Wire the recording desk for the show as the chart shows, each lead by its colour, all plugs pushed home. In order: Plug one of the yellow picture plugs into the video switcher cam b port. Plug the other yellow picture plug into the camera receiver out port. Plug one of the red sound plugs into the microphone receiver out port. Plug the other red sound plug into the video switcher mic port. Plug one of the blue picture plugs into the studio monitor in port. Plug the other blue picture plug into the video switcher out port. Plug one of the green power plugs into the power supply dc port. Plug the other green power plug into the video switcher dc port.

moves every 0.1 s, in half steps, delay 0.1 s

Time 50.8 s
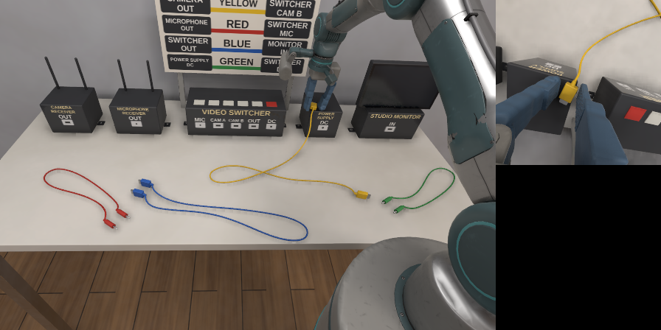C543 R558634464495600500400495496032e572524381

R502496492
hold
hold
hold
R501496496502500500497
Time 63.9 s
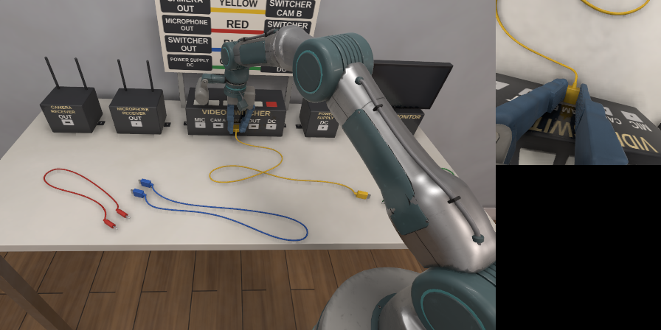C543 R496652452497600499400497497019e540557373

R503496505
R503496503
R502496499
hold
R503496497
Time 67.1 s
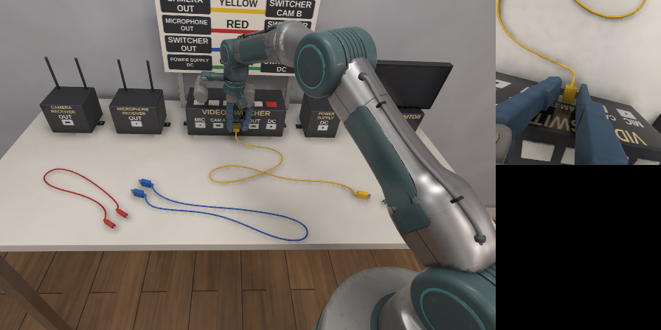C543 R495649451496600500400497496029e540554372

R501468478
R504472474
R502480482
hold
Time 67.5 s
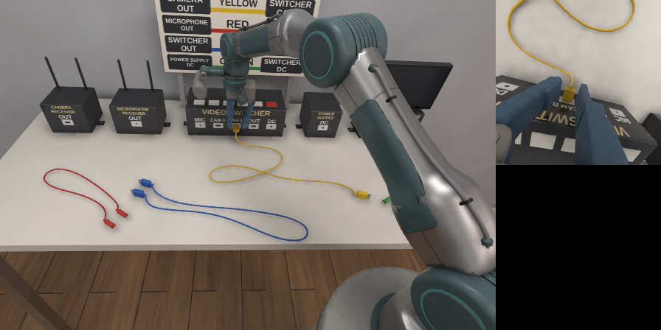C543 R495643447497600500400497496029e541547368

hold
hold
R508494492500504500500
R514492485500508500500
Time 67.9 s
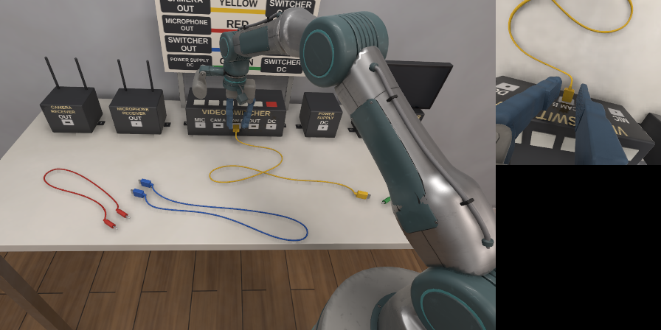C543 R495643447497600500400497496029e541547368

R520488476500512500500
R526486471500516500500
R533484465500522502500
R541484461500526502500
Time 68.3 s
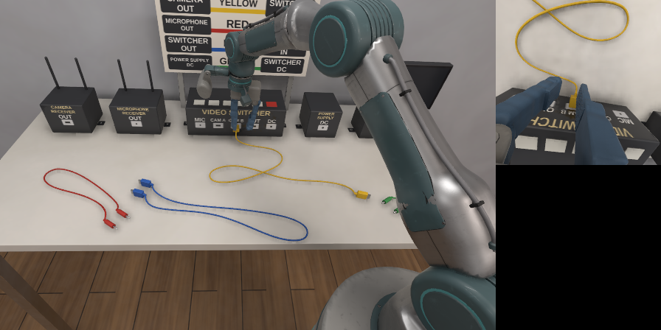C543 R500641442496600500400496507029e544541365

R547486460500528500500
R553490462500528500500
R556494465500530500500
R560494465500530500500
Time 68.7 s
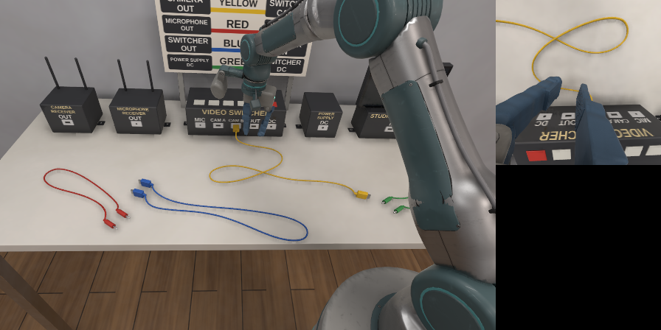C543 R510639434495600501404495527029e550531359

R562496466500530500500
R562496468500532500500
R560498467500532500500
R560498467500530500500
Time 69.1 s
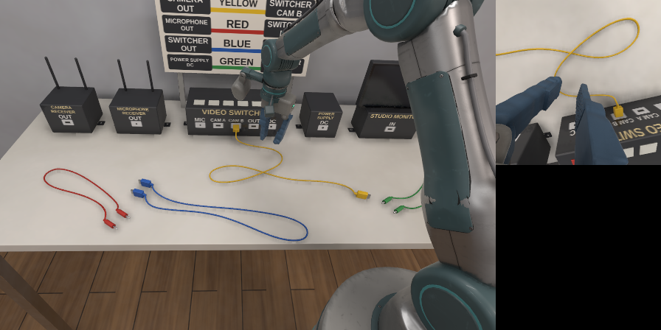C543 R522639428495600503413494549029e556523353

R562498466500530500500
R564498466500530500500
R562500468500530500500
R562502468500530500500
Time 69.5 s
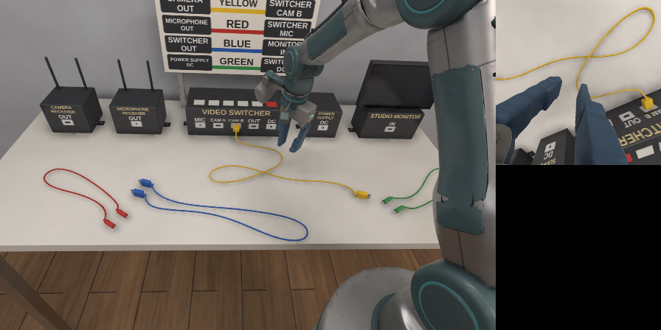C543 R534639422495600504424494565029e563517348

R562502468500530498500
R564500468500530498500
R562498468500530500500
R560498465500530500500
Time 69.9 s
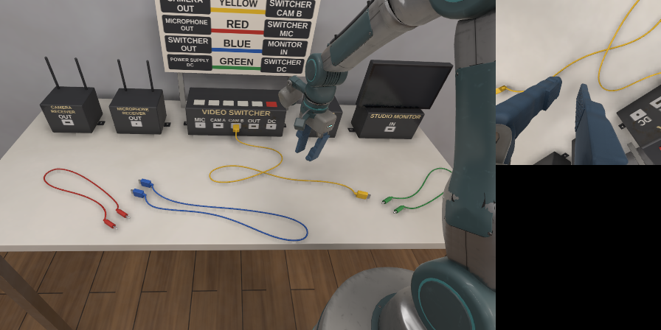C543 R548640415496600505443493582029e569512344

R562498466500530500500
R562498468500532498500
R564498468500532498500
R562498468500530500500
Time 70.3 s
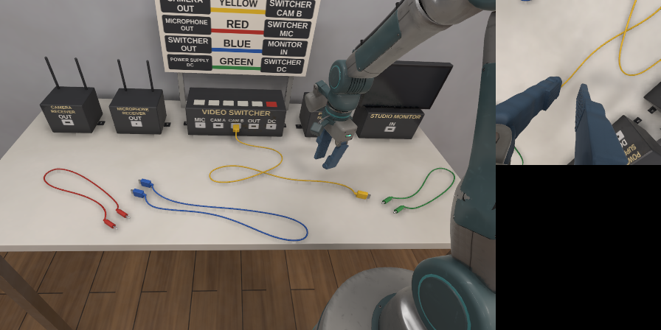C543 R560640409497600506460493591029e575509338

R561500470500530500500
R559502469500530498500
R559502469500530498500
R560502467500530498500
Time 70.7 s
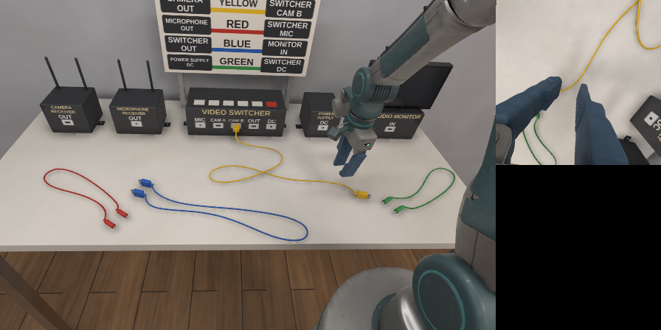C543 R572641403498600507482493598029e580506334

R560508467500530500500
R558514467500530500500
R548524473500530498500
R536532480500526498500
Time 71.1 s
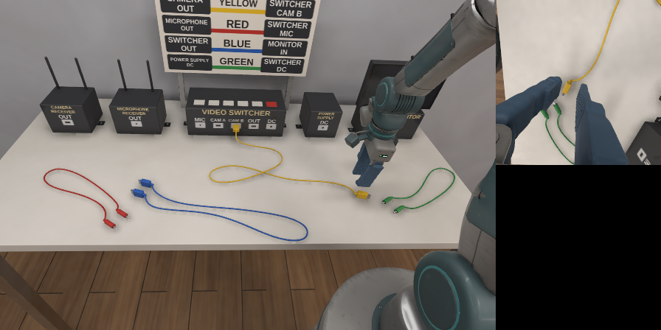C543 R586644395500600508507492599029e584505331

R522536487500522498500
R515534491500518498500
R510526494500514498500
R507516496500510500500
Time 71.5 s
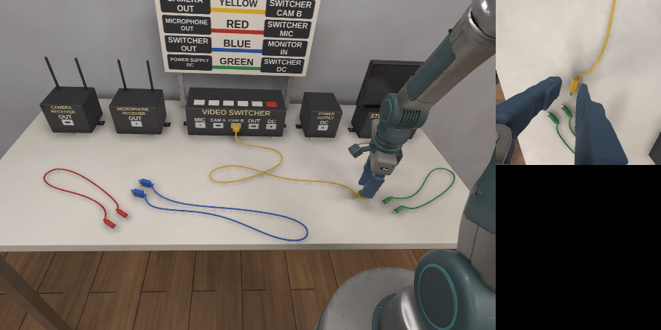C543 R590651393501600508521492597029e586507336

R503508497500506500500
hold
hold
hold
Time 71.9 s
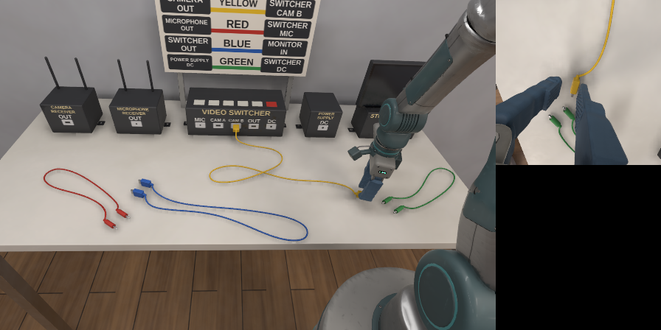C543 R591653393502600508526492596029e587508338

hold
R501500502
R501502504502498499500
R501506504
R500508500
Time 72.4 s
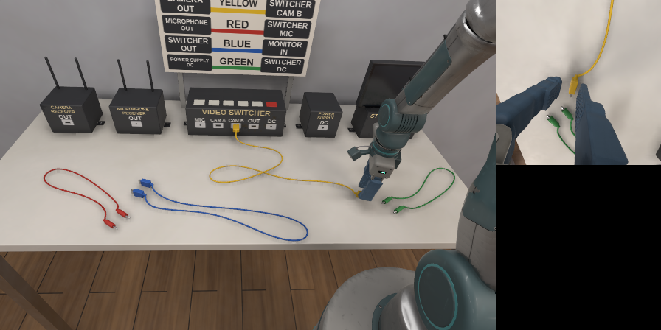C543 R591654394503600509525491596029e587508338

R500510498
R500510498
R500510498500500500492
R500508498
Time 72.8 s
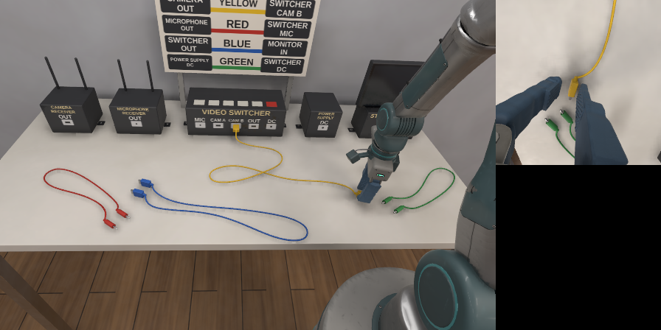C543 R591657394503600509525491596029e587510341

R500508498
R500508498
R501506496
R499504496
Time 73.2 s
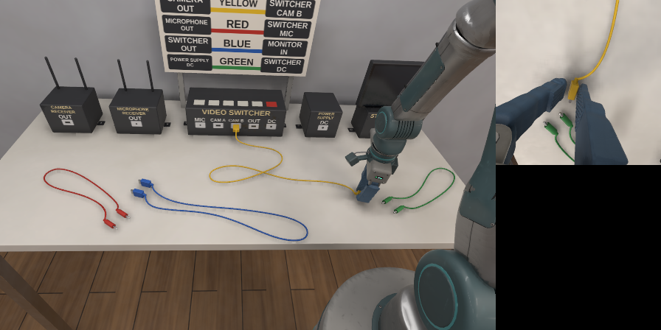C543 R591659394503600508525491596021e587511343

R499502496
R500502498
hold
R500500500
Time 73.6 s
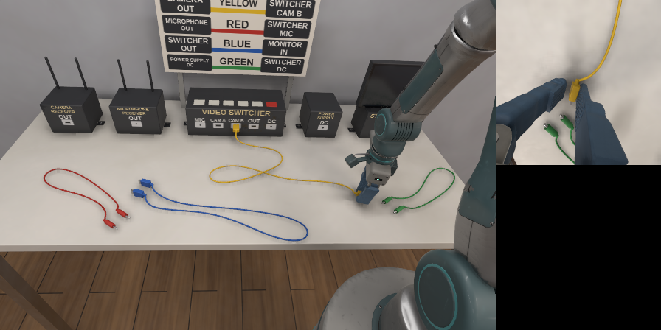C543 R591660393503600508525491596021e587511344

hold
R500500498
R500500498
R500500498
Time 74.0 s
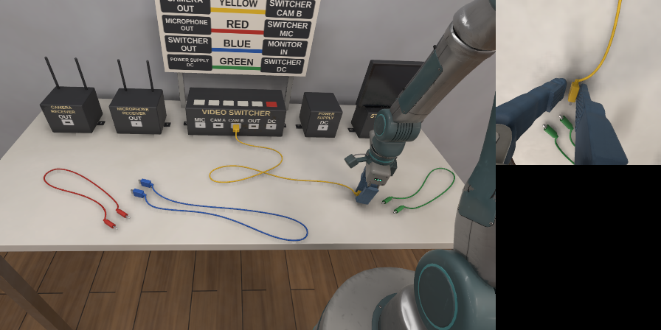C543 R591660394503600509525491596021e587511344

hold
R500500498
hold
R500500498
R500500498
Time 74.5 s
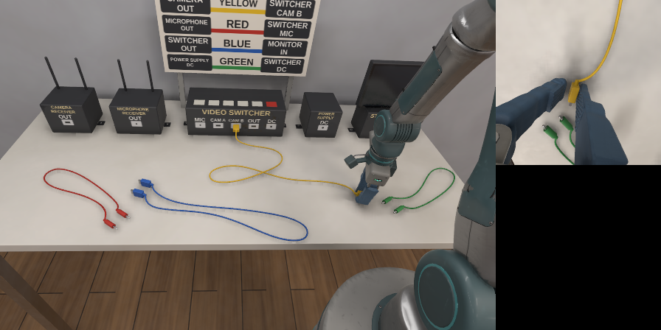C543 R591661394503600509525491596021e587512344

hold
hold
hold
R500498498500500500496
R500498498500500500491
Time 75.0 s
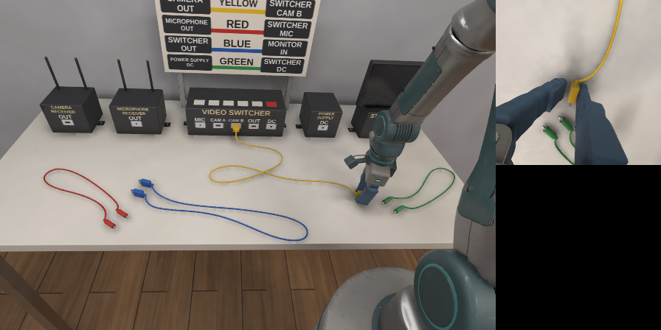C543 R591661394503600509525491596021e587512345

hold
R500496498502500500494
R500496498502500500494
R500498498500502500494
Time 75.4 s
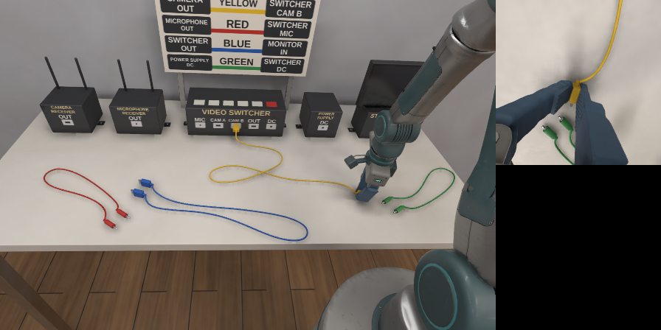C543 R591661394502600509525491596011e587512345

hold
R500498498500500500500
hold
hold
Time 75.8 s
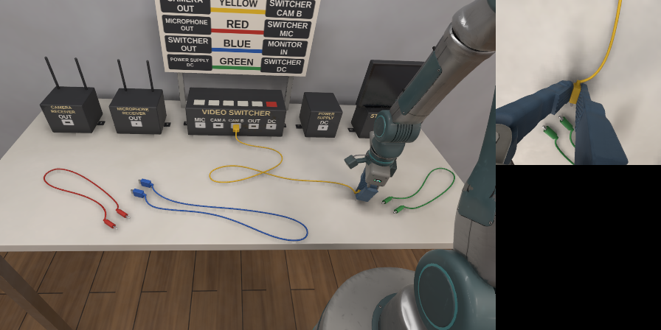C543 R591661394503600509526491596011e587512345

hold
R499488498
R498478500
R496466501500498500500
R493458504500494500500
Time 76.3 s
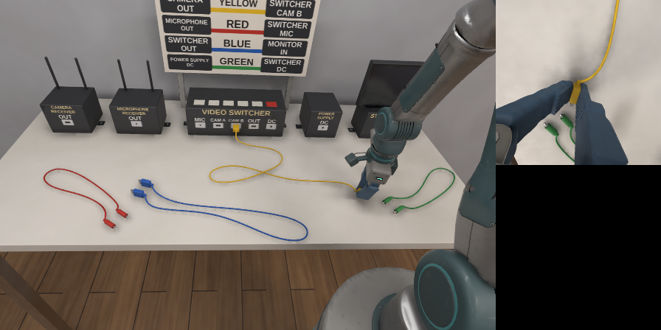C543 R591658394503600509526491596011e587511343

R490450506500486500500
R489444512500476502500
R487448519498472501500
R487456526498470500500
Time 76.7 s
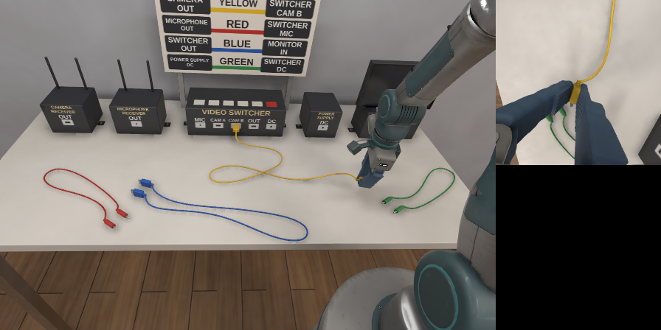C543 R589649396502600509516491598011e586507335

R486462532500468500500
R485466533500468500500
R485472533500470500500
R486476532500470502500
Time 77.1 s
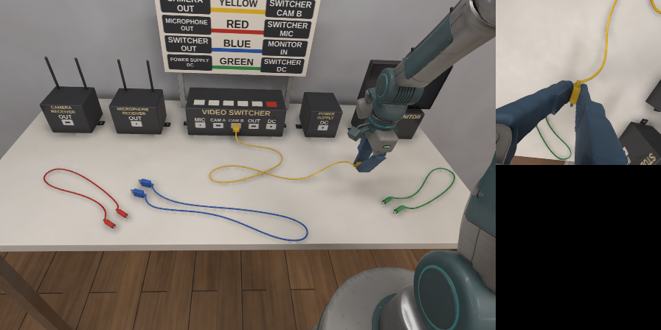C543 R586641402500600508493492599011e585506333

R488476530500470502500
R488476530500468500500
R486476530500468500500
R486476530500470500500
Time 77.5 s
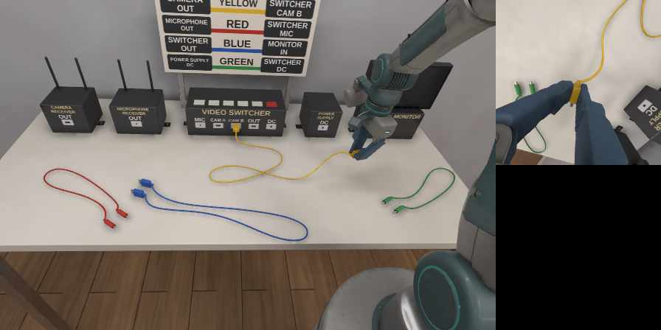C543 R583636410498600507467493594011e584507335

R489476528500470500500
R489478528500470500500
R487478526500470500500
R487476526500470500500
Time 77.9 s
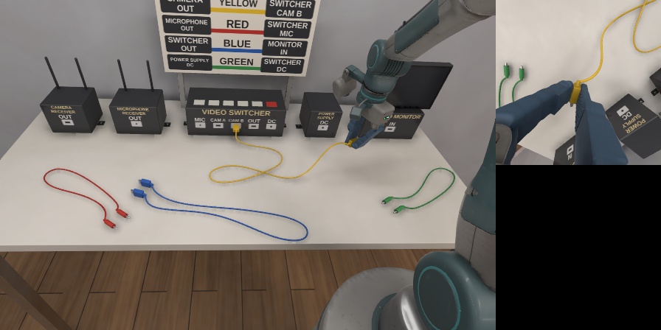C543 R580631416497600506447493585011e584508337

R489476526500468500500
R491478527500468500500
R489480526500470500500
R489478528500470500500
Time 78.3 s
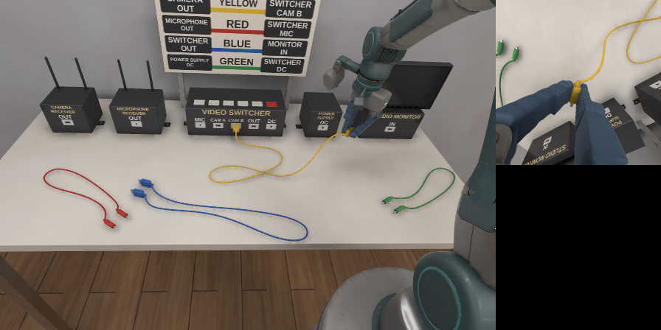C543 R578627422496600504429494570011e583509340

R487478528500470500500
R486480530500468500500
R488480530500468500500
R488480530500470500500
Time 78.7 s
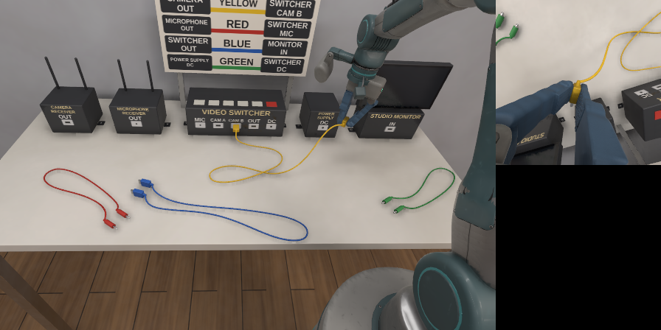C543 R575623429495600503415495552011e582511344

R488482532500470500500
R487486534500470498500
R486488538500470498500
R485490542500468500500
